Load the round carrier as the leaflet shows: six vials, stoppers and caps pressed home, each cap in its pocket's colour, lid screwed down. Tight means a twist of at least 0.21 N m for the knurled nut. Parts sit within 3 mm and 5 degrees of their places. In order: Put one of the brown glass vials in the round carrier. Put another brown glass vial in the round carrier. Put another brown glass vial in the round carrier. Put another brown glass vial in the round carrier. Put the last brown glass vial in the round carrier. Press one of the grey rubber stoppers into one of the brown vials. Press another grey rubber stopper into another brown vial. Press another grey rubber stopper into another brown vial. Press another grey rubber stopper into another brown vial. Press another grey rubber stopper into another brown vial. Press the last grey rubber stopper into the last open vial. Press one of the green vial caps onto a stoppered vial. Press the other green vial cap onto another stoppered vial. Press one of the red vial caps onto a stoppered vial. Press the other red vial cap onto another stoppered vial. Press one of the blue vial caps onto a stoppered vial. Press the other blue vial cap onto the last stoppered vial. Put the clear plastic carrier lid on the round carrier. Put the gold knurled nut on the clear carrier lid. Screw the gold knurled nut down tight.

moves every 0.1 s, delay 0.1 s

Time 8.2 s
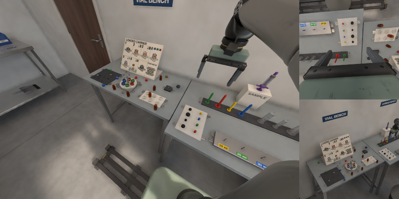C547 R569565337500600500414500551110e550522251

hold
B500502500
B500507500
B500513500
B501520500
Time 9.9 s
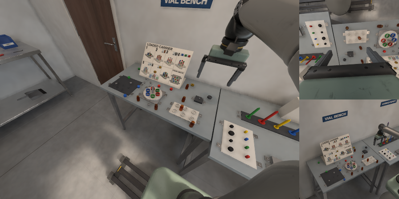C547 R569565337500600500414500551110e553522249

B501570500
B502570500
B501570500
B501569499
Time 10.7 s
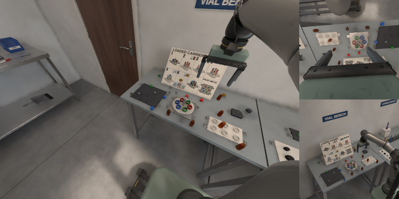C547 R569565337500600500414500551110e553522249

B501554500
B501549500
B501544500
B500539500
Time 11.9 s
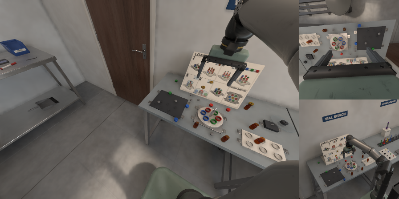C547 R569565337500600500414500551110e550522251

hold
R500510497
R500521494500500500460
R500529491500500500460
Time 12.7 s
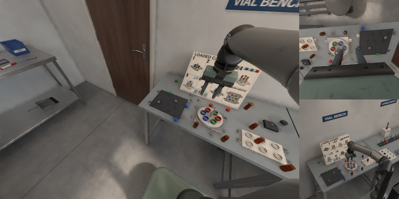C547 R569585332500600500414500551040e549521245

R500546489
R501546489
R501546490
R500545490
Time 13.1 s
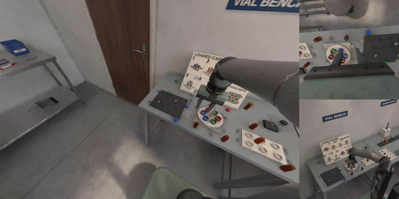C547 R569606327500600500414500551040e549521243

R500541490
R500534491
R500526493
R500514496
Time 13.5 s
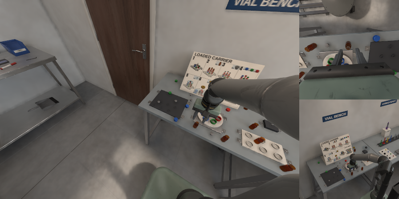C547 R569623323500600500414500551040e549521246

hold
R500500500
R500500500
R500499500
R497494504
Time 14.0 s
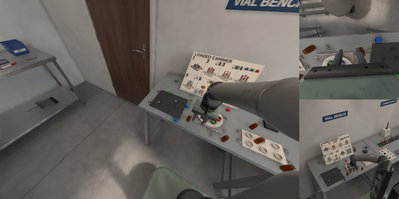C547 R569626323500600500414500551040e550521247

R494489510
R488492519
R484498524
R486506521
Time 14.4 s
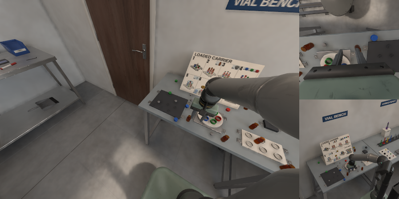C547 R567622327500600500414500551040e549522249

R491511513
R496508507
hold
hold
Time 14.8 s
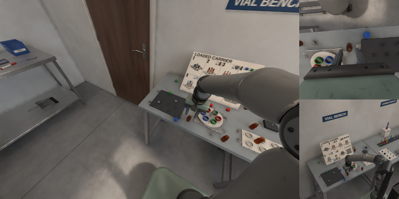C547 R562626334500600499414500551040e550523256

hold
hold
R500512500
R500524500
R500522501
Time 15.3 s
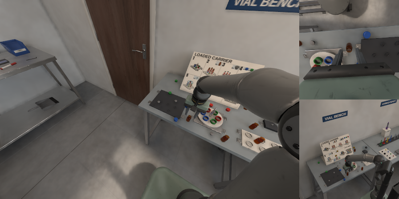C547 R562628334500600500414500551040e550523257

R500514500
R500506500
R500502500
hold
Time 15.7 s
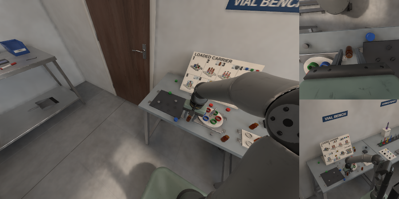C547 R562635334500600500414500551040e550525261

hold
R500500500500500500475
hold
hold
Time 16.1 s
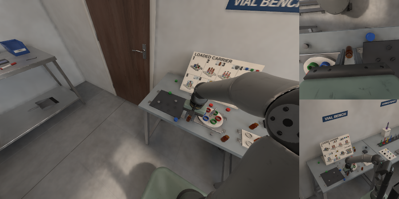C547 R562635334500600500414500551023e550525261

hold
R500494500
R501482500
R510475499500500500490
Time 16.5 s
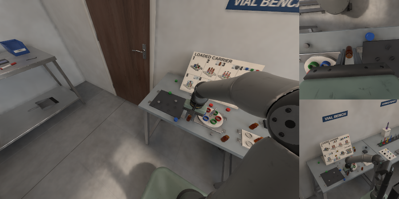C547 R562633334500600500414500551023e550524260

R525475499
R538478499500500500500
R544481498
R541488498
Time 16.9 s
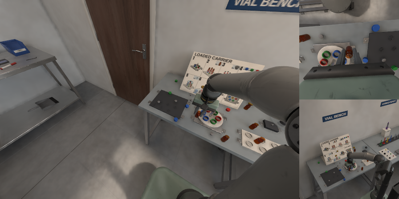C547 R575622334500600500414500551022e552523256

R534499499
R523505500
hold
hold
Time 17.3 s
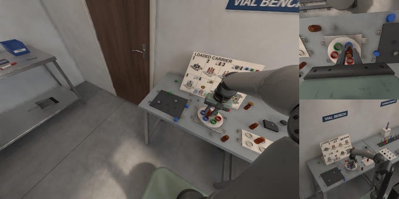C547 R588621333500600500414500551022e555524258

R500500499
hold
R500503500
R500508500
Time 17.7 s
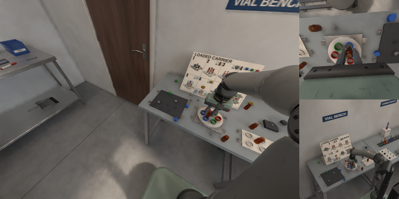C547 R588621333500600500414500551022e555524258

R501510500
R501509500
R500508500
R500508500
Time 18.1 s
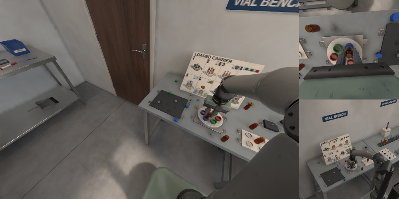C547 R588625333500600500414500551022e556525259

R500509500
R500510499
R500507500
hold
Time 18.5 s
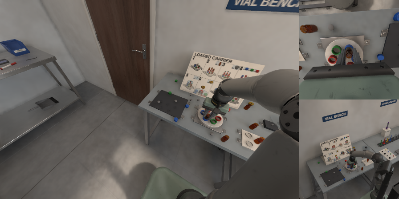C547 R588629333500600500414500551022e556525261

hold
R500502500500500500514
R500502500500500500508
hold
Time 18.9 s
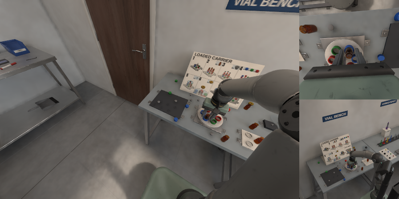C547 R588630333500600500414500551036e556525261

hold
R500493500
R500482500
R503473494
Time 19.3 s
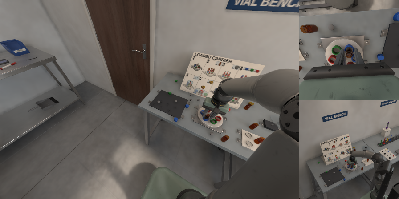C547 R588628333500600500414500551030e556525261

R508469484
R514477471500500500510
R519492459
R522505455
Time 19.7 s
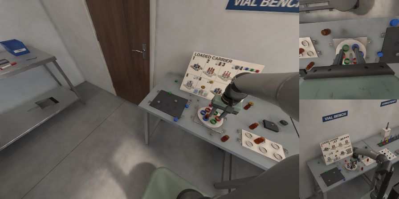C547 R592617323500600500414500551041e554522251

R521514456
R517518463
R513519472
R509514482
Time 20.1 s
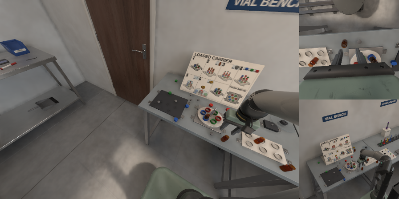C547 R601623305500600501414500551040e553521242

R504506492
hold
hold
R500512501
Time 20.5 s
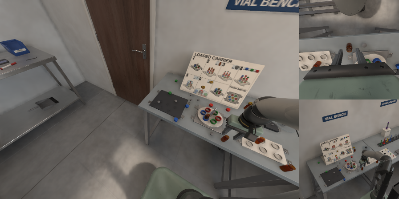C547 R602626302500600500414500551040e553521241

R500523501
R500521501
R499513499
R500507500
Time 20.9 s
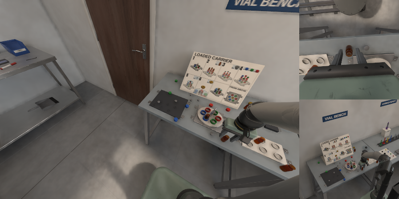C547 R602633302500600500414500551040e555521245

hold
R500500500
hold
R500500500500500500474
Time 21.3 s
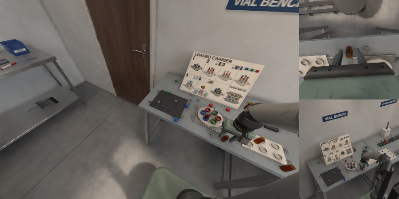C547 R602635302500600500414500551040e556522246

hold
hold
hold
R500498500
R500490500500500500491
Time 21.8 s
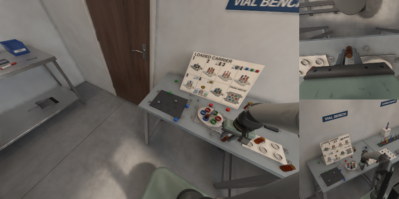C547 R602635302500600500414500551022e556522246

R500481502
R501478513
R504480526
R506482536
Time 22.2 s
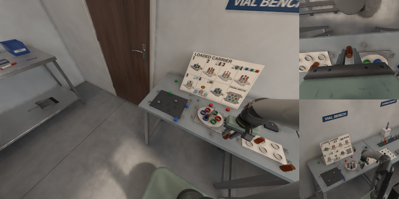C547 R603628305500600500414500551022e554521244

R506483540
R505487542
R505493540
R505500532
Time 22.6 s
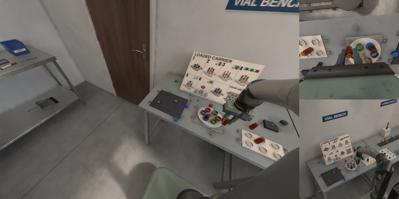C547 R605620322500600500414500551022e558524255

R504505524
R502505513
hold
hold
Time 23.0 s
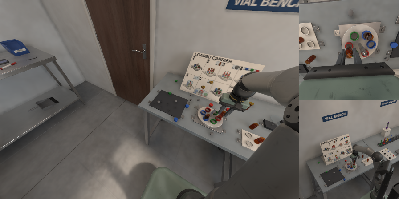C547 R607621333500600500414500551022e561527263

hold
hold
R500505500
R500510500
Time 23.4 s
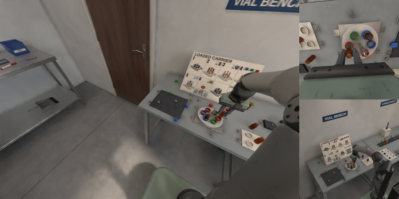C547 R607621333500600500414500551022e561527263

R500511500
R500509499
R500508500
R500508500
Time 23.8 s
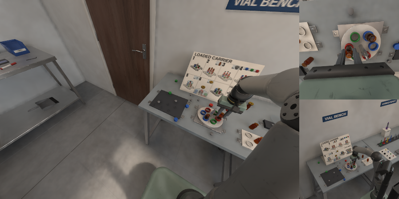C547 R607626332500600500414500551022e562527265

R500508500
R500508500
R500506500
hold
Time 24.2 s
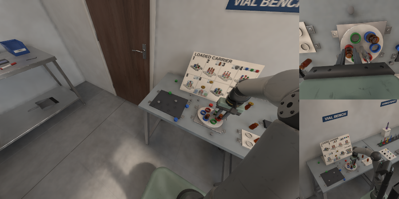C547 R607629333500600500414500551022e563528266

hold
R500501500
R500500500500500500515
R500500500500500500509
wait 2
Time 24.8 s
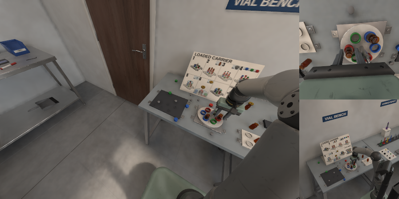C547 R607629333500600500414500551031e563528266

R500498500
R500490500
R501480500
R508474498
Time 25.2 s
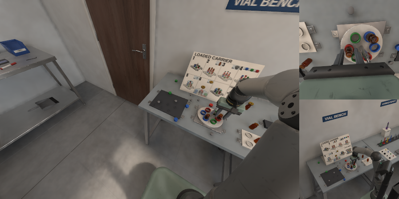C547 R607627332500600500414500551031e562527265

R518473496500500500509
R531480492
R540490489
R544499489e514507510
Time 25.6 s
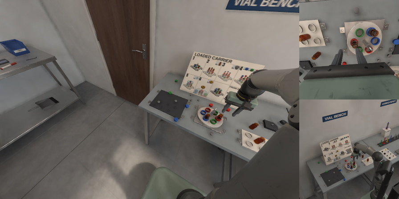C547 R615616331500600500414500551040e563527263

R544504489
R544508489
R544510488
R542513490
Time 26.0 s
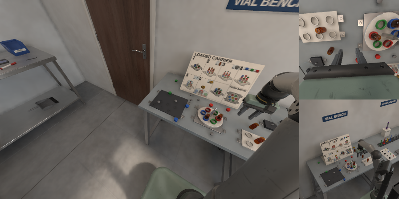C547 R635617325500600500414500551040e571530267

R538515490
R531514492
R522512494
R512508497
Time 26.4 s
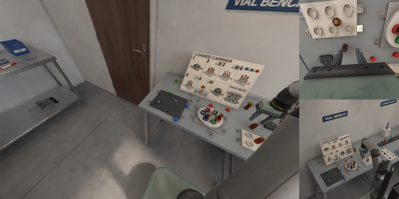C547 R651623321499600500414499551040e581536271

hold
hold
R500512500
R500523500
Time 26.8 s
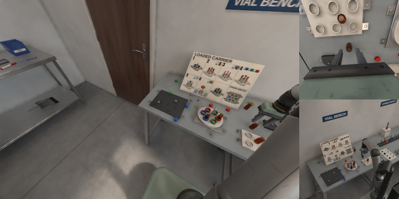C547 R654625320500600500414500551040e583537272

R500521500
R500513500
R500507500
hold
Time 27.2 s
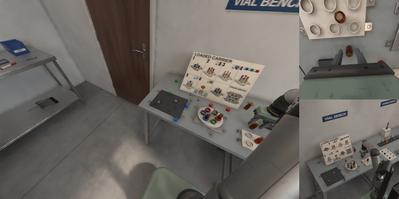C547 R654634320500600500414500551040e585539274

hold
R500500500500500500474
hold
hold
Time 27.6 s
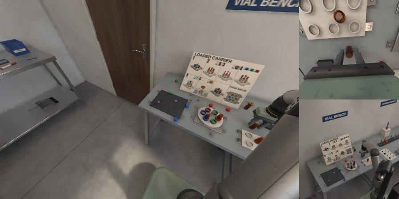C547 R654634320500600500414500551023e585539274

hold
R500498500
R499488500500500500491
R495479502
R481481509
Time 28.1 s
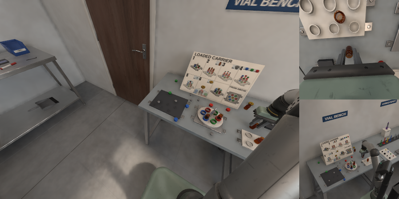C547 R654632320500600500414500551022e585539273

R467487517
R457490521
R452491523
R451492524
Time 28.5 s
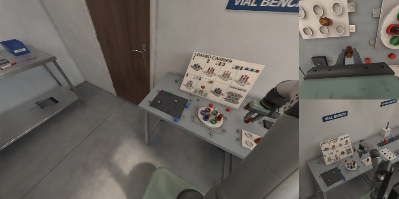C547 R641625327500600500414500551022e576534272

R451493524
R453494523
R456494522
R463496518
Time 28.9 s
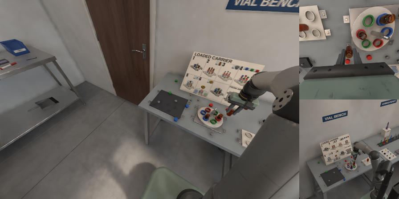C547 R620622337500600500414500551022e567531271

R472498513
R485499507
hold
hold
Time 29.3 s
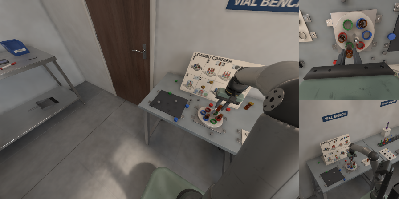C547 R607621343500600500414500551022e563530271

hold
R500506500
R501511500
R501511500
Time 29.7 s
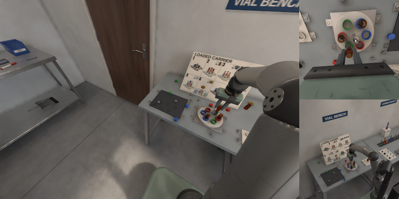C547 R607622344500600500414500551022e563530272

R500508500
R500508500
R500508500
R500509500
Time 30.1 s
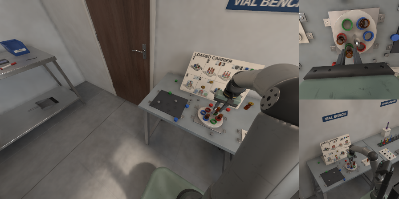C547 R607626343500600500414500551022e563531273

R500509500
R500505500
hold
hold
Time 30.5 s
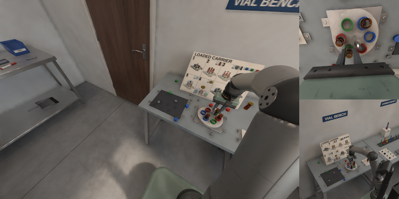C547 R607629343500600500414500551022e564532274

hold
R500501500500500500514
R500500500500500500509
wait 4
R500498500
R500489500
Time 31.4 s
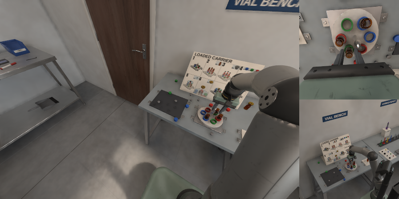C547 R607629343500600500414500551031e564532274

R502478499
R508472491
R517472480500500500509
R526480470
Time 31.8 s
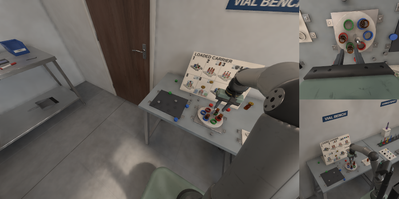C547 R609621342500600500414500551031e563530270

R532489464
R534496460
R534501459
R535505460
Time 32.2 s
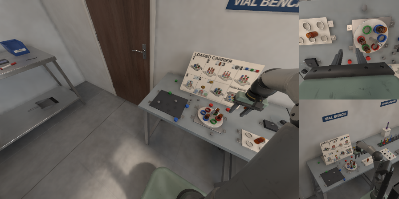C547 R622615326500600501414500551040e565527262

R535508460
R533510462
R530512465
R525512472
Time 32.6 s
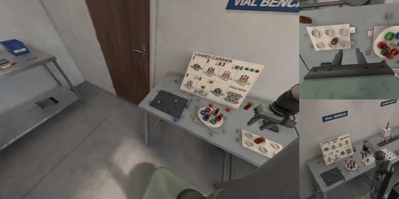C547 R637618308500600501414500551040e569527258

R519511479
R510507489
hold
R500500500
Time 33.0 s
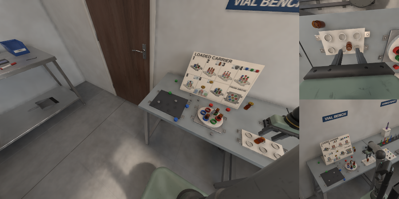C547 R645622299500600501414499551040e573528258

hold
R500503500
R499515500
R498526500
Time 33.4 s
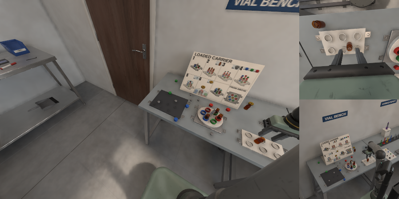C547 R645624299500600500414500551040e573528258

R499525500
R500517500e503504509
R500508500
hold
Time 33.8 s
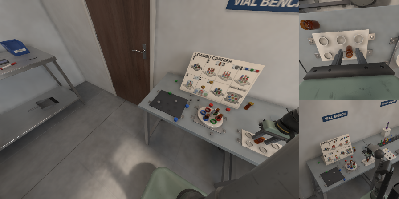C547 R645633299500600500414500551040e575530261

hold
hold
R500500500499500500474
hold
